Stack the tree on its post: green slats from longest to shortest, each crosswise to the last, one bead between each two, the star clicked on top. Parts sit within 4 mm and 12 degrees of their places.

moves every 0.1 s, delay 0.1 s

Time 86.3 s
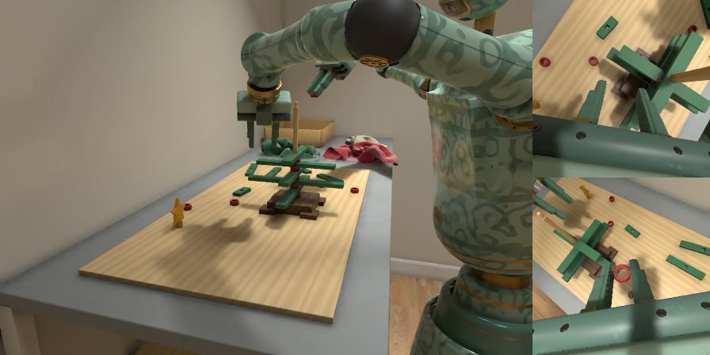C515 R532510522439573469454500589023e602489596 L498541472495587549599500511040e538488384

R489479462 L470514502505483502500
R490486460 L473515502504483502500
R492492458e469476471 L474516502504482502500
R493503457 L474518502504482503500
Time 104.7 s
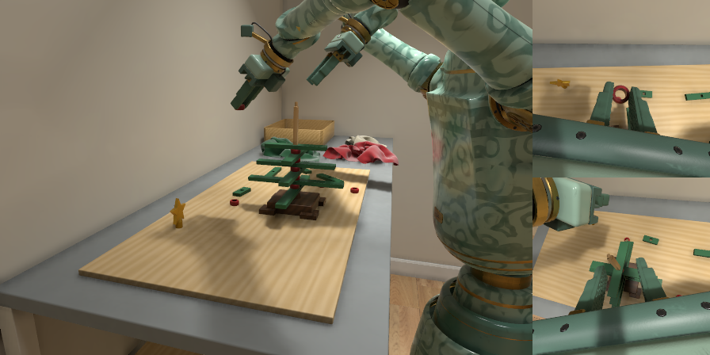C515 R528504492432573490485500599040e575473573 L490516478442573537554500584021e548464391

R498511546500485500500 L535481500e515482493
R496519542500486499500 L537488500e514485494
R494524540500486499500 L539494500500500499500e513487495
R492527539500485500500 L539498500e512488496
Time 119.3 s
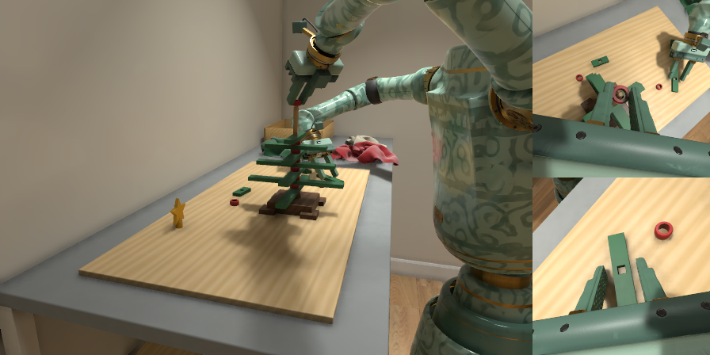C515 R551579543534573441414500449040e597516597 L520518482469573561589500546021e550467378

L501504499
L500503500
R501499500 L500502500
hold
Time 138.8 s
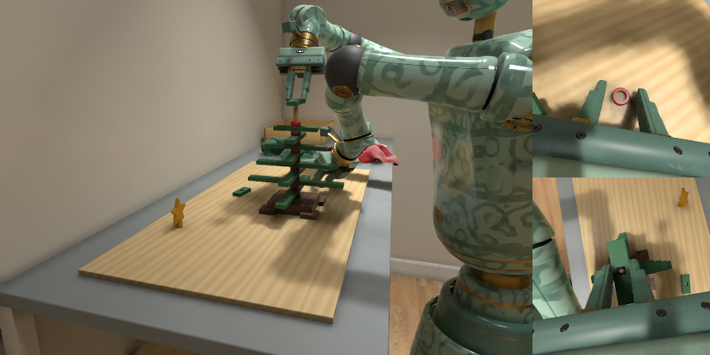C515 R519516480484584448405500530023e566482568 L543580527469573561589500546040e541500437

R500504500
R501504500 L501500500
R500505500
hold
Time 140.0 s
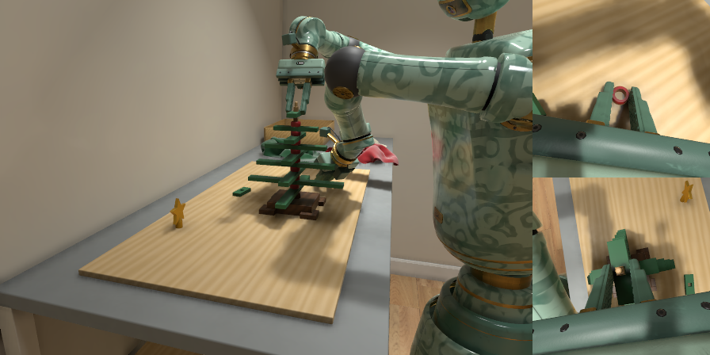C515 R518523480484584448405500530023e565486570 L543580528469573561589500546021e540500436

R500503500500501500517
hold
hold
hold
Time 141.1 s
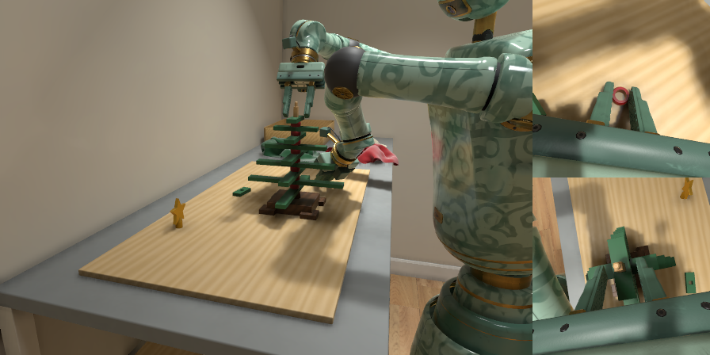C515 R519522483483584448405500531040e568485573 L543579527469573561589500545021e540499436

R492488527498501501500 L497469493
R480493530498502500500 L496457488e502463484
R473504528498502501500 L495452484
R472515526497503501500 L493449482
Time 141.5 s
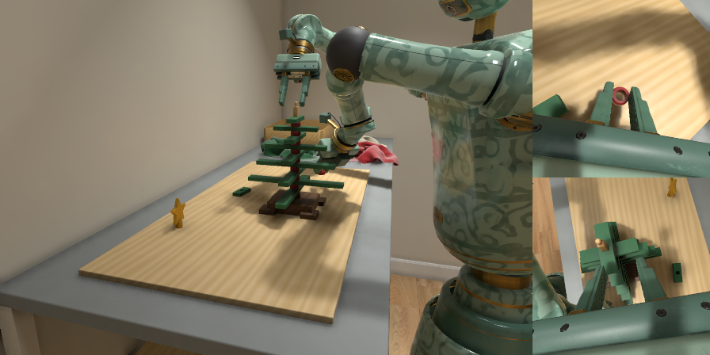C515 R515518493482582446405500532040e572486577 L542567524469573561589500545021e541490432

R475525522497503501500 L493450482
R478533519498503501500 L493450481500499500500e511462473
R481537517498503502500 L493450480
R483539516497502502500 L492450478
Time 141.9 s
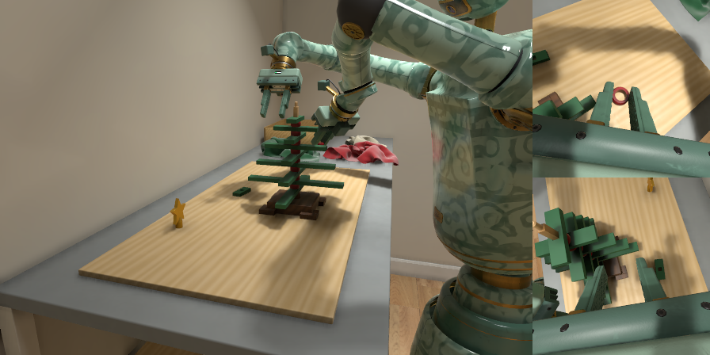C515 R503530505478580444407500537040e572496580 L538543515468573561589500546021e545469416

R483540515497502501500 L492452477
R484540514497503501500e499520502 L491453475
R485541513497503502500 L490454471
R486540513497503502500 L488459467
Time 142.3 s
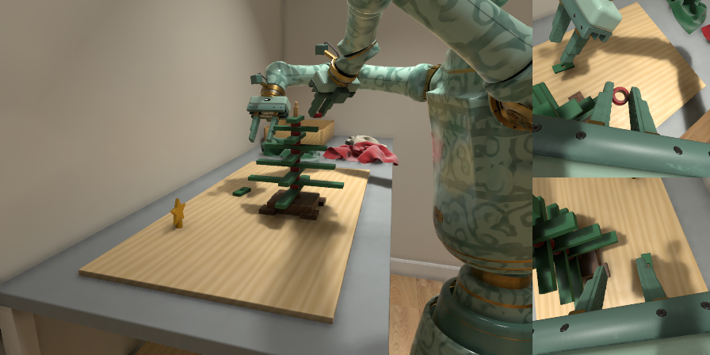C515 R496546511475577441408501539040e571504581 L535524506468573561589500546021e549462404

R487539512498503502500 L485468461
R488536511498503501500 L484478456
R491526507 L483490453e509508455
R495515504499501501500 L484500455
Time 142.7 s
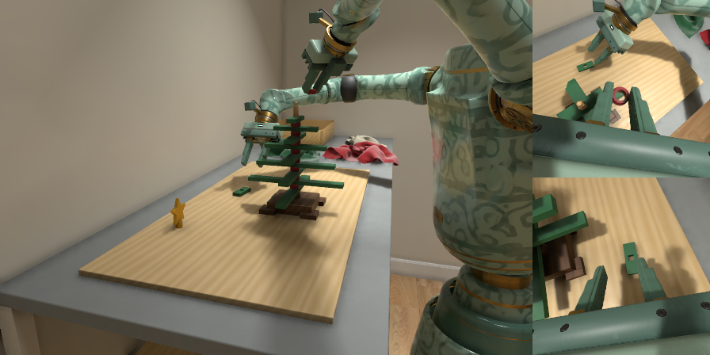C515 R489565517471574439410501543040e570516580 L528510487469573561589500545021e554462379

R498507502 L489506467
L494510481
L497506492
L499502498
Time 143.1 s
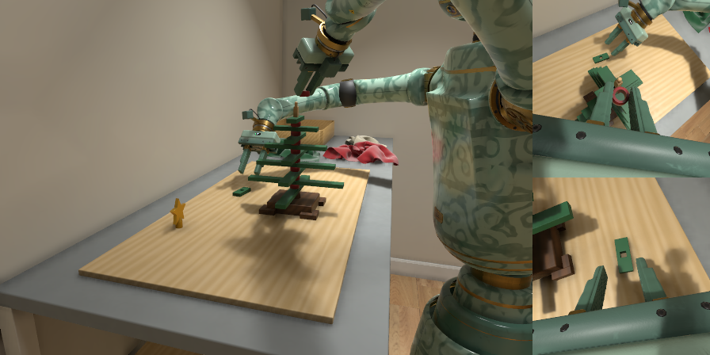C515 R488568518471573438410500543040e570517580 L523512475469573561589500546021e555465371

hold
R501499500
R500500499
R496504492 L499500505
R493509485500501500500 L496500510
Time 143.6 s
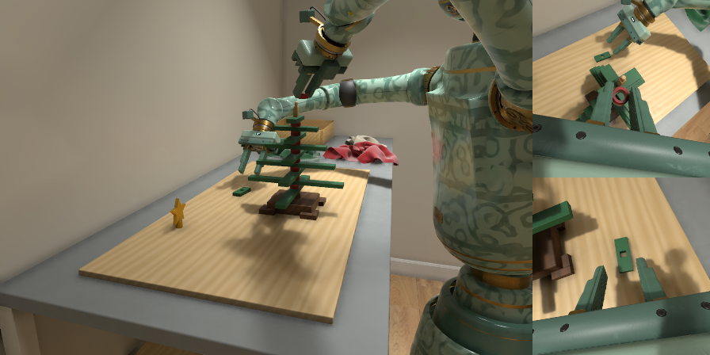C515 R488569517470573439410500544040e569517579 L523513475469573561589500546021e554466371

R492513485 L494501513
R494513488 L494502514
R496512491 L495502512
R497511494 L497503507
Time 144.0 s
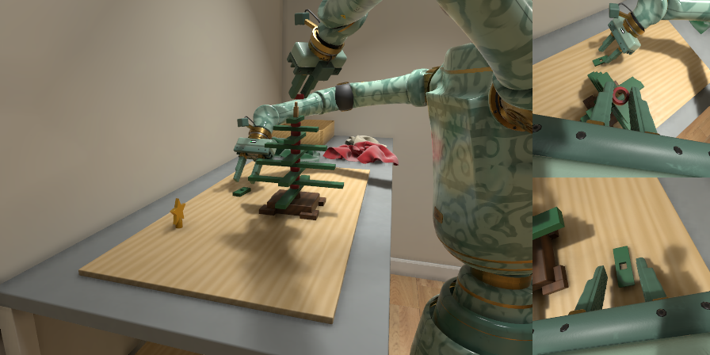C515 R485573511470573439410500544040e566520575 L521513480469573561589500546021e552466376

R499509495 L499505503
R499507498500501501500 L501506500
R500505499 L501505500
L501505500
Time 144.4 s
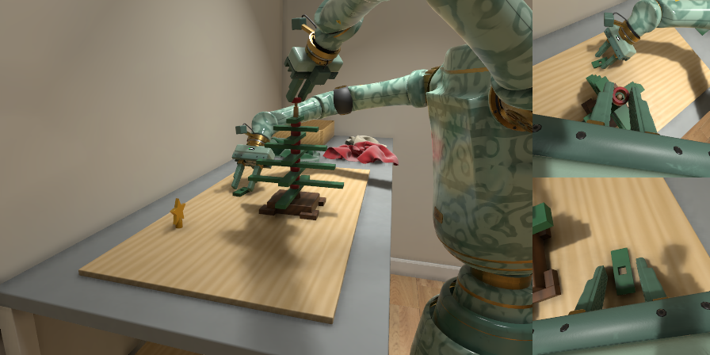C515 R484578509469573439411500545040e565523573 L520516482469573561589500546021e550466378

R500500500 L501505500
L500504500
L501504500
L501505499
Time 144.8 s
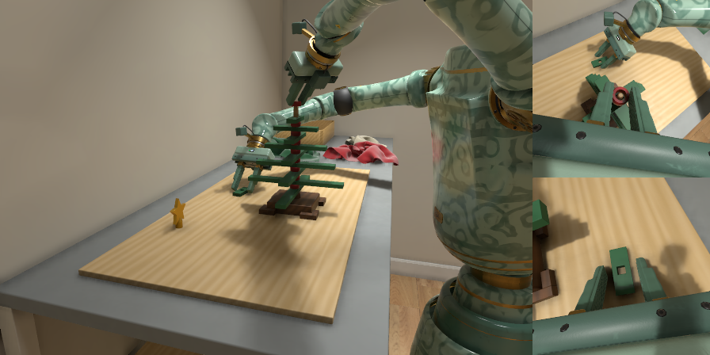C515 R484579510469573439411500545040e565523573 L520518482469573561589500546021e550467378

hold
hold
hold
R501499500500500500460 L501503500
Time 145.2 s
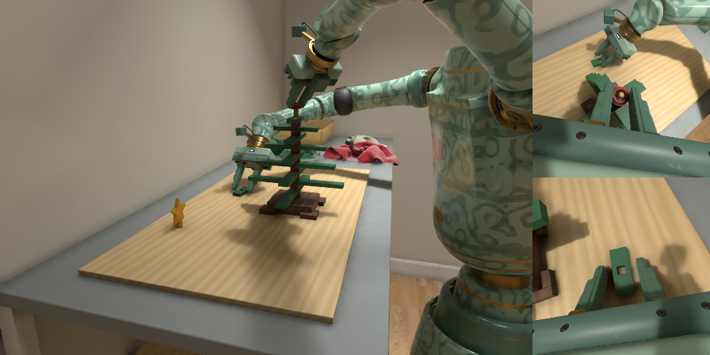C515 R484579510469573439411500545040e565523573 L520519482469573561589500546021e550467378

L501507500
L501509499
L501509499
R500500500 L501508499
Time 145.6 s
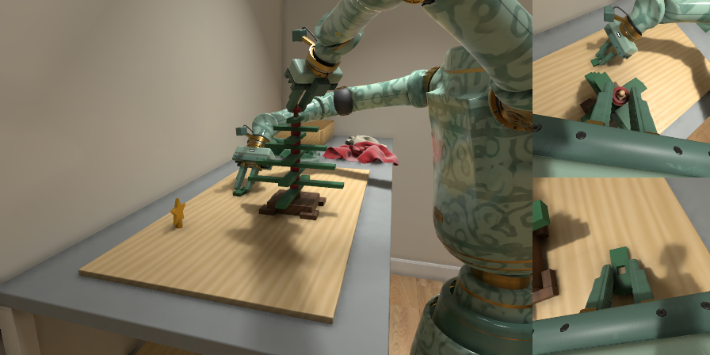C515 R484579510469573439411500545023e565523573 L520522482468573561589500546021e549468378

R500499500 L501503500499501500519
R502494499 Le501497501
R502486497 L500499500500500500500
R504475494500502500500
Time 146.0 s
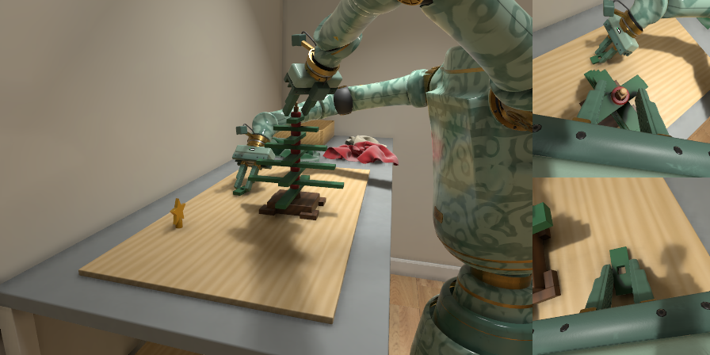C515 R484577509469573439411500545023e565522573 L520523482469573561589500545040e549469379

R507466490500505499500 L501499498
R509461487500508499500 L504493494
R511458484500510500500 L506488489
R512458483501511500500e503467504 L506488483500501500500
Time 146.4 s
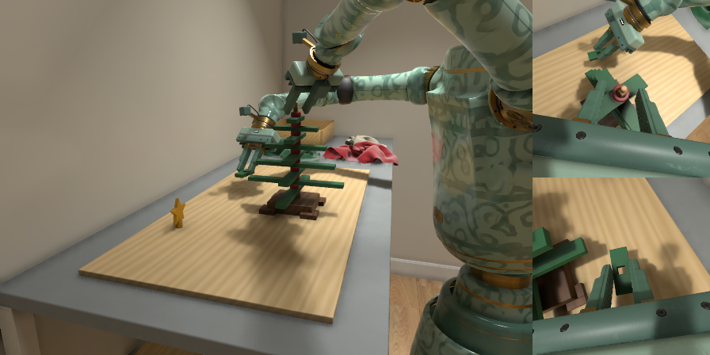C515 R487562504464573442415500553023e566514576 L520522480469573561589500545040e550468377

R511458482500511500500e501467500 L503492476499502499500
R511459482500511500500 L494501466498504499500
R511459482500511499500 L485510459497506499500
R512459481500512499500 L480516455497507499500
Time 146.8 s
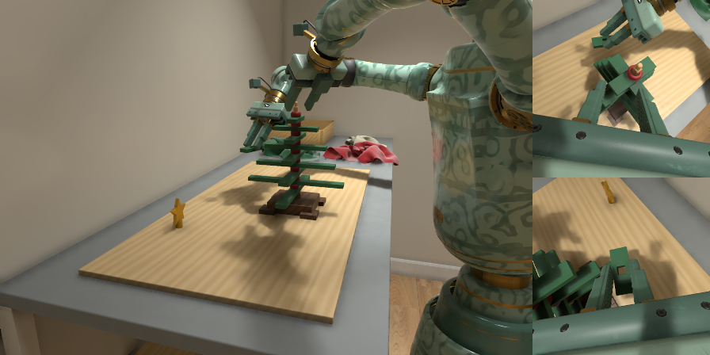C515 R492543497454573449426499567023e567500577 L519520468472574561591500541040e554470367

R512460481500512500500 L479518455497507499500
R512460481500511500500 L479519455496507499500
R513461480500511499500 L478519455496507499500
R514462478500511500500 L478519454496507499500e507517485
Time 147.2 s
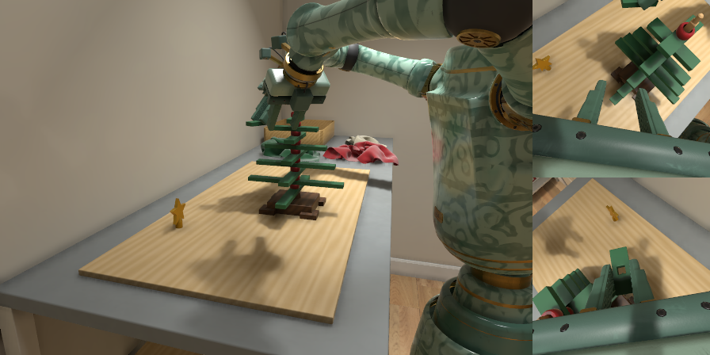C515 R498524487445573459441500580023e567484571 L508529446481578560596500529040e558484352

R515463477501512500500 L478519454496507499500e507512488
R516466476501511500500 L478519456496507499500
R517467474500511500500 L478519456496507499500
R518471471500511500500 L478520455497505500500
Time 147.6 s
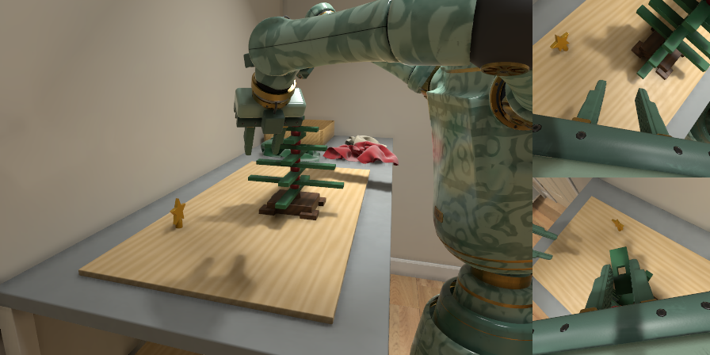C515 R504510478440573468454500589023e566474563 L499537428489581558598499520040e559489348

R520474469501511500500e503469463 L477520455498503500500
R522481466500511500500e505470459 L478519455498502500500
R523488465500511500500e504476457 L478518456
R524494464500511500500 L477518457
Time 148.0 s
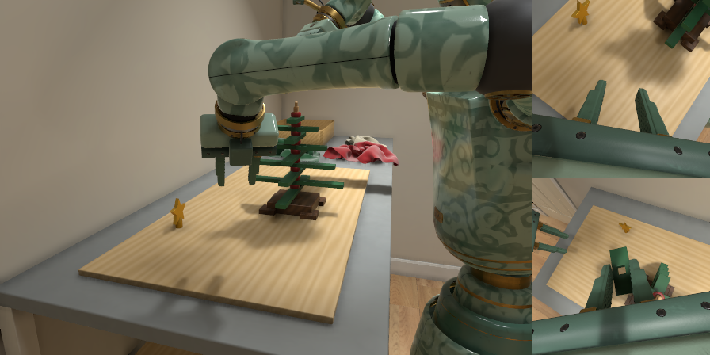C515 R513500463435573479470500595023e567461547 L489545408492582557599499515040e559495347

R524499464500511501500 L477519457
R523502466500510501500 L478519457
R520504471500509500500 L480517461
R513506481500506500500 L484512471
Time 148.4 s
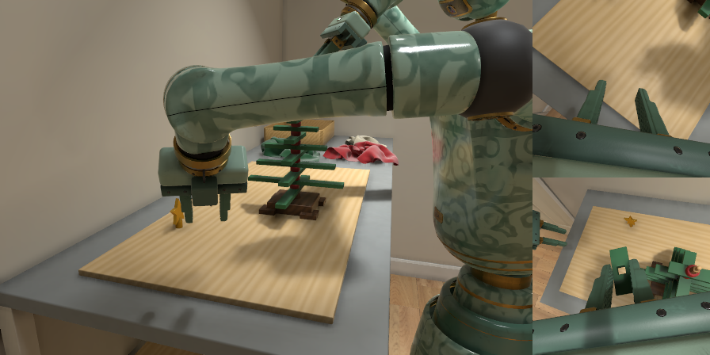C515 R524501446432573491488500599023e570453522 L477555387492581557599499515040e554501351

R507507490500503500500 L490507482
L495503492
hold
R501500500500500500500
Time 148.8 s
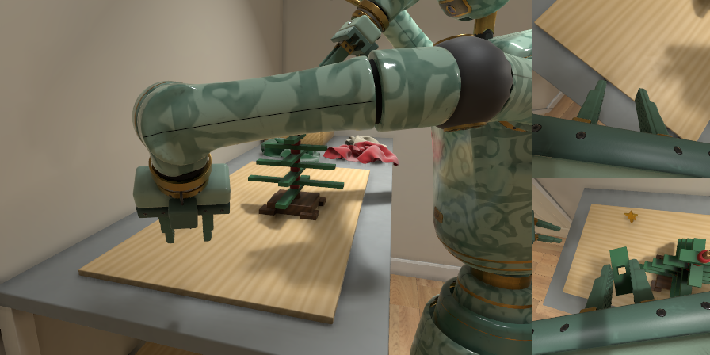C515 R526503443432573493490500600023e570453518 L475557382491582557599500515040e551503353

R501500500
hold
hold
L500499501
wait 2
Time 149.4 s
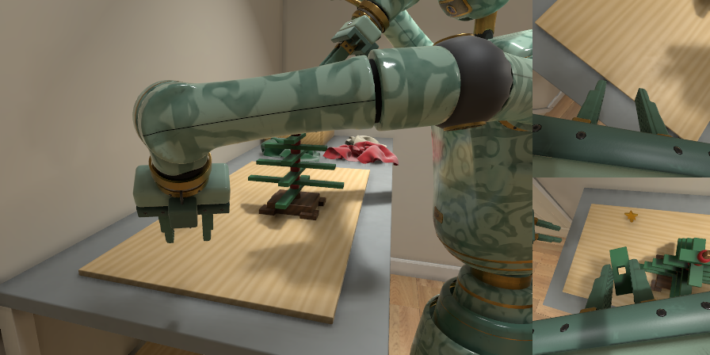C515 R526503443432573493490500600023e570453518 L474557382491582557599500516040e551503353

hold
B500501496
B500505484
B500510469
B500515455
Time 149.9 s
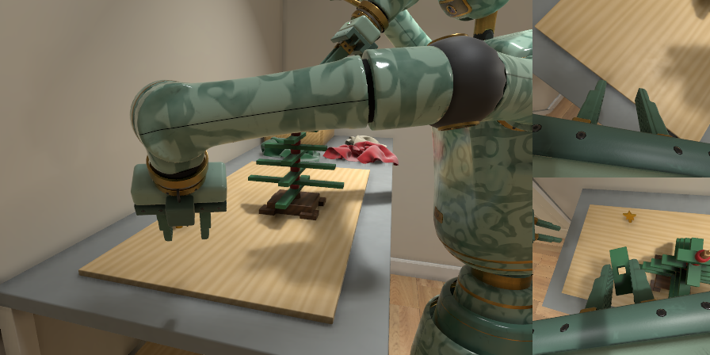C515 R525503446432573496494500600023e573453519 L472557387493582557599500512040e546503356

B500518444
B501521436
B501522434
B500521436
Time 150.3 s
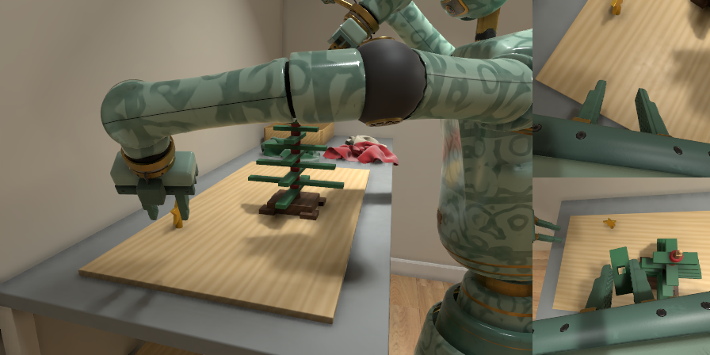C515 R523503457432573506509500600023e580453522 L461557407502582557600500497040e531503364

B500519442
B500516451
B500511465
B500506482
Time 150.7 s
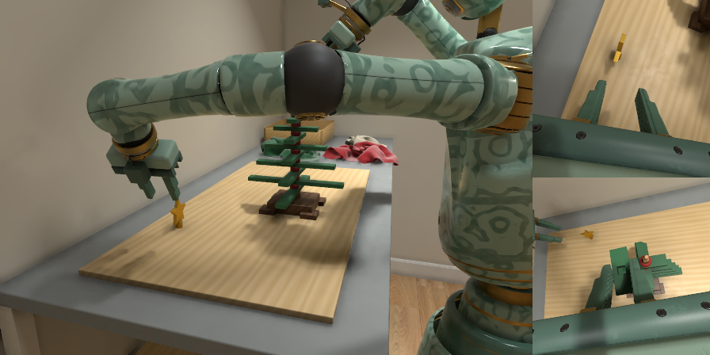C515 R523503470434573518527500596023e591453524 L453557431512582556598500479040e514503377

L501499500
hold
hold
hold
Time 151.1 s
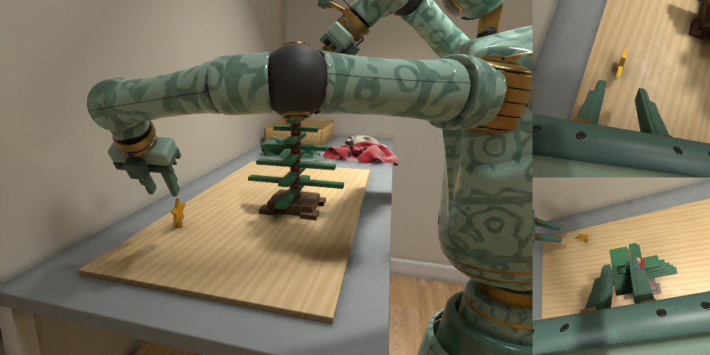C515 R523503472435573520530500595023e593453524 L452557436514582556597500476040e512503379

R501503500 L500503500
R501508500 L501508500
R501514500 L501514500
R501518500 L500518499
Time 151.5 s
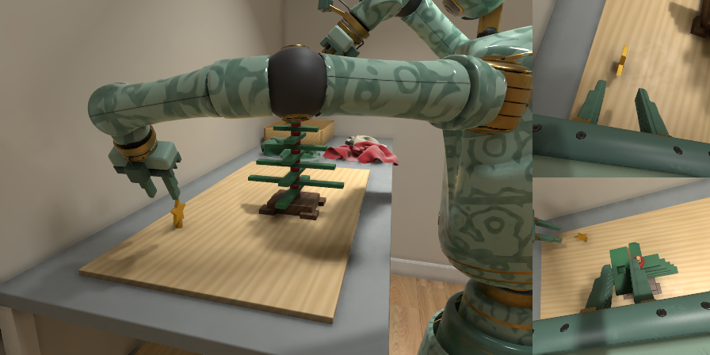C515 R523506472435573520530500595023e591454524 L452561436514582556597500476040e512505380

R501515500 L500515500
R501510500 L500510500
R501505500
L501501500
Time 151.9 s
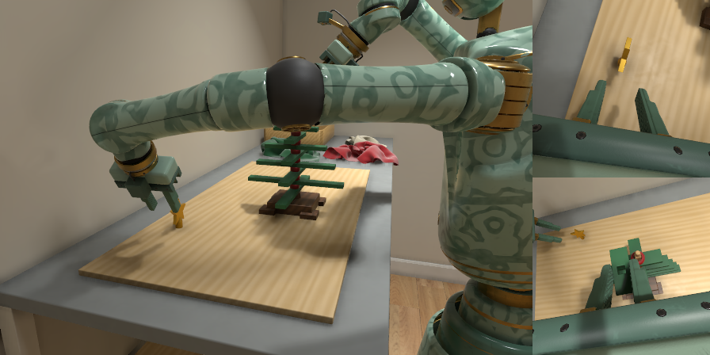C515 R523512472435573520530500595023e590456525 L452566436514582556597500476040e511507380

hold
hold
R498500505500501500500 L502506510500501500500
R495500511 L503512519500503500500
R492501516 L503514523500504500500
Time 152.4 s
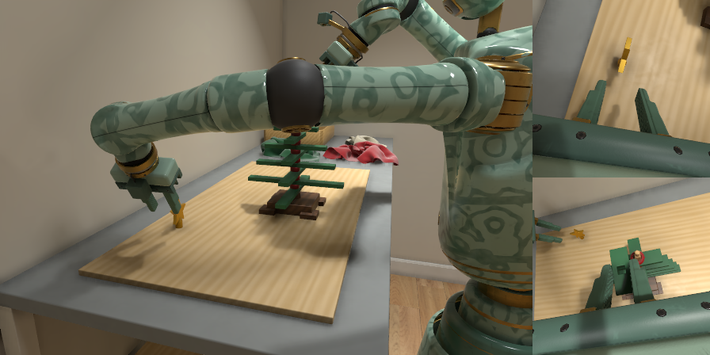C515 R523512473435573521530500595023e590456525 L452567437514582556597500476040e511508381

R492502516 L503512522500503500500
R494502512 L504510519500502500500
R497503507 L504507516500501501500
R499504503 L504504512
